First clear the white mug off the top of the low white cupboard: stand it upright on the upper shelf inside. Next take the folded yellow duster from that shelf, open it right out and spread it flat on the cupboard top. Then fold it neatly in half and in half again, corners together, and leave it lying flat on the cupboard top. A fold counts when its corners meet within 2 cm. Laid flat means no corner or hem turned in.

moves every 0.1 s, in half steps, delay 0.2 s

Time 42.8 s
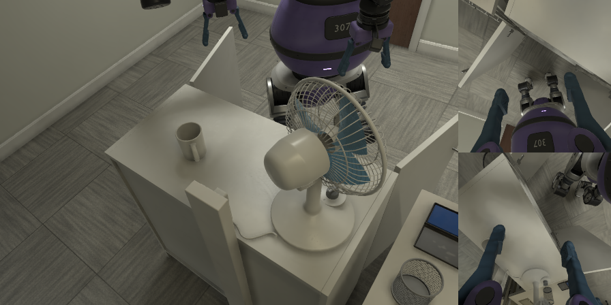C548 R480643479500600500599500512100e425623526 L569651439500600500401500487100e638603478

hold
R500506500 L500506500
R500516500e500516500 L500516500e500516500
R500524500e501528496 L500524500e500526500
R500520500e501526496 L500520500e500522500
R500508500
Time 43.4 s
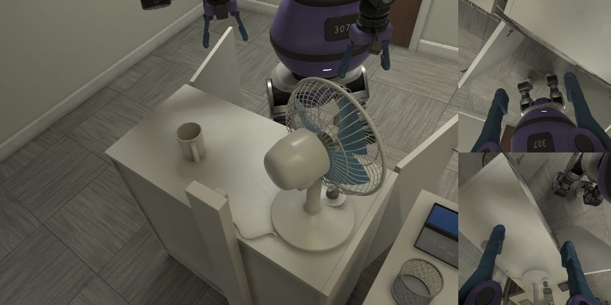C548 R480647479500600500599500512100e425626526 L569655439500600500401500487100e638607478

hold
L500500500
hold
hold
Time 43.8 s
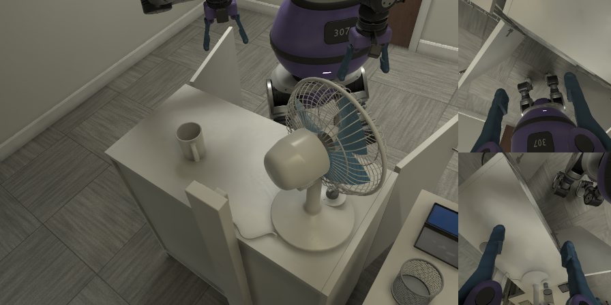C548 R480648479500600500599500512100e425627526 L569655439500600500401500487100e638607478

hold
R504502501500500498500
R510506499501502494500
R518508501504504488500
R528512502505506482500
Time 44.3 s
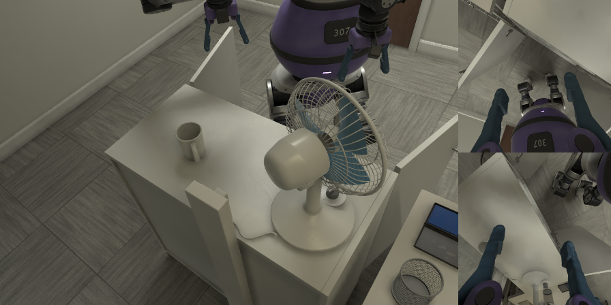C548 R481648479501600500599499512100e425627526 L569656438500600500401500487100e638608478

R538514503505508479500
R548514505508512473500
R554514504511516467500
R560512503511520463500
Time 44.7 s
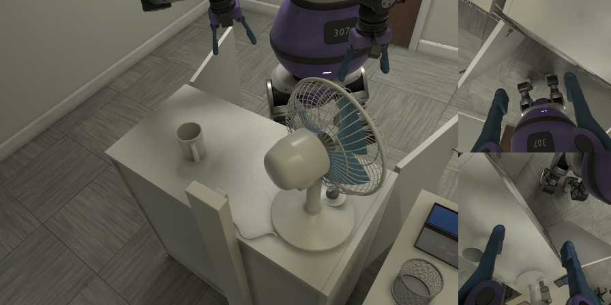C548 R489651479518598504598481505100e425626529 L569656439500600500401500487100e638608478

R564506501514526458500e495492521
R567500495517532454500
R566492489519538450500
R561486480521544450500
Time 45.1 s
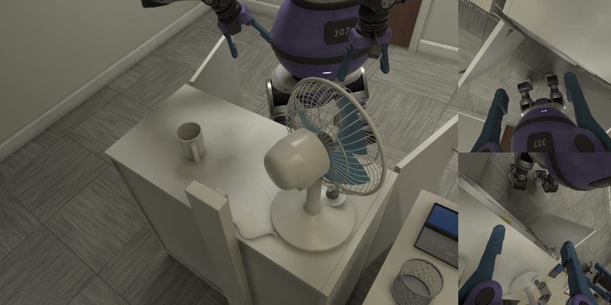C548 R503653479548587508587453483100e424624533 L569656439500600500401500487100e638608478

R555482469523552449500
R543478456528558447500
R526476443529564450500
R508480430529568452500
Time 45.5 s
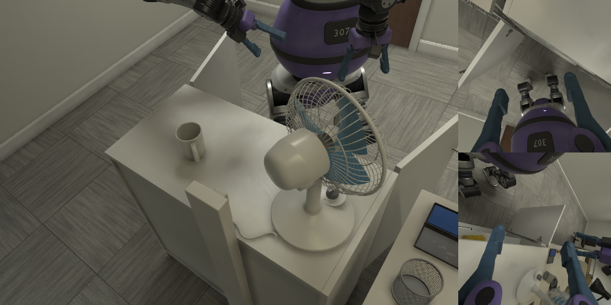C548 R515649473579562497550433446100e424620539 L569656439500600500401500487100e638608478

R487486421531572452500
R463496416533576454500
R439510415534580458500
R419522420534582462500
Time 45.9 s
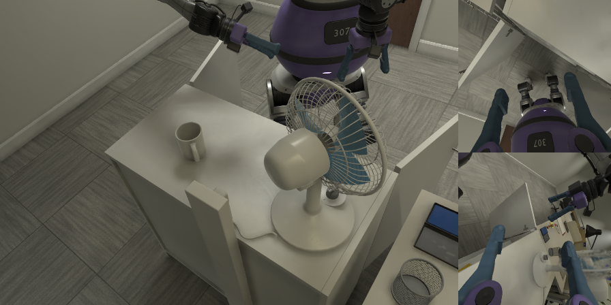C548 R513646456586536463489442419100e425617545 L569656438500600500401500487100e638608478

R403532432533580468500
R389544444530578472500
R380554461530576476500
R380558479527572480500
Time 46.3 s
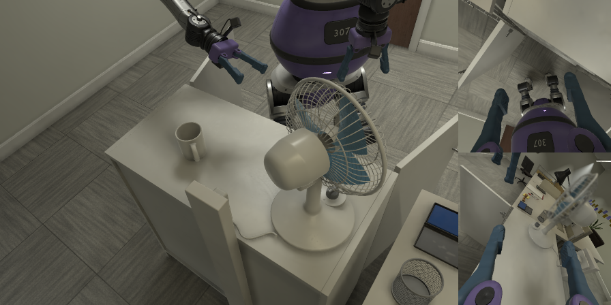C548 R496652442564531430437469429100e426614549 L569656439500600500401500487100e638608478

R382558493525568483500
R388556506524564487500
R398554518521556491500e506486515
R412548524517548494500
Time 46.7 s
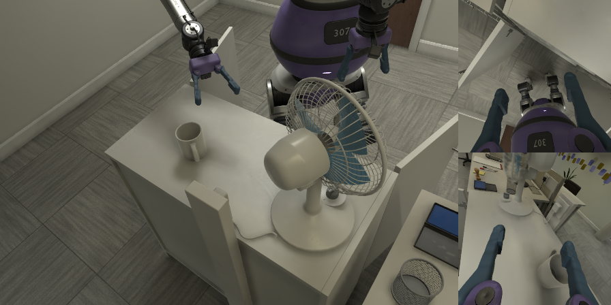C548 R467666439522541412404494473100e427610555 L569656439500600500401500487100e638608478

R428540526515540496500
R444532524513532496500
R461522521508524497500
R476512513506514499500
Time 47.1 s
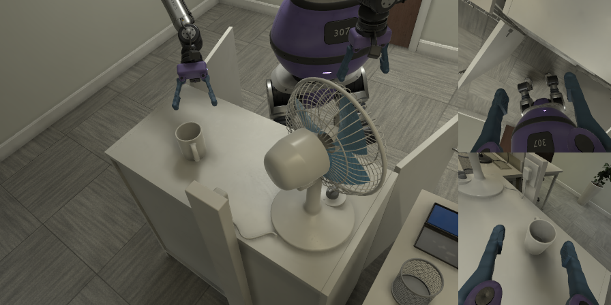C548 R452674444499550413400499500100e428609558 L569656439500600500401500487100e638608478

R491506505
R498502500
hold
hold
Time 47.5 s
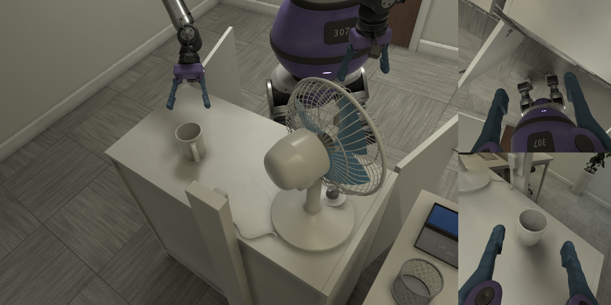C548 R448677446492553416400500509100e428607558 L569656438500600500401500487100e638608478

R502504484
R503508466
R501512464e488526470
R502508470e492524475
R500502484
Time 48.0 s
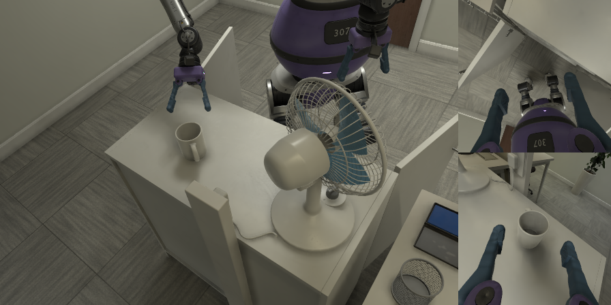C548 R448678441493553416400500509100e427610553 L569656438500600500401500487100e638608478

R501502496
hold
hold
R500516488
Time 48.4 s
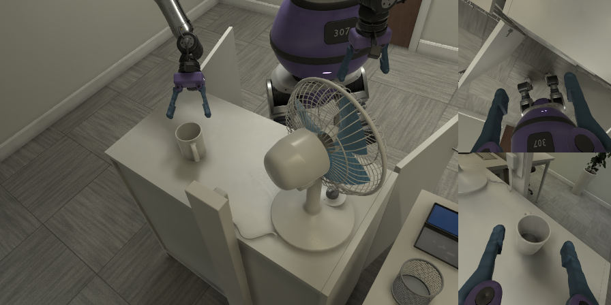C548 R448679439492553416400500509100e426612551 L569656439500600500401500487100e638608478

R497534475
R497540467
R497536465
R499534467
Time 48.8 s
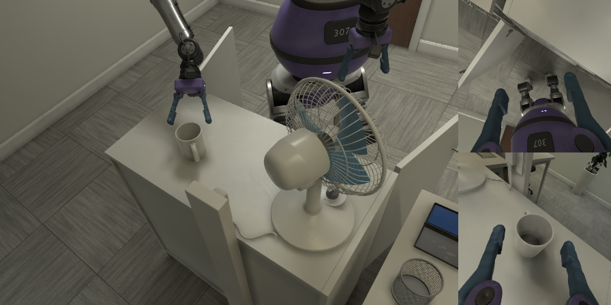C548 R448684435493553416400500509100e425615548 L569656438500600500401500487100e638608478

R496534469
R496532469
R498526473
R500514486
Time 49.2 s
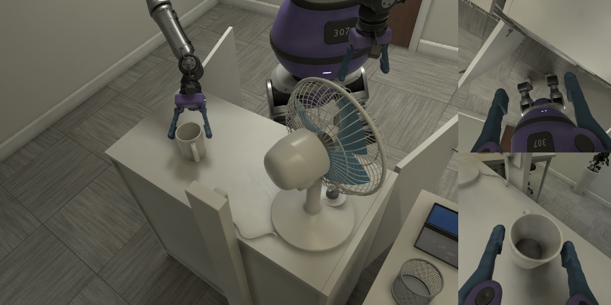C548 R447691427493553416400500509100e424621539 L569656439500600500401500487100e638608478

R501504496
hold
R500500500500500500462
hold
hold
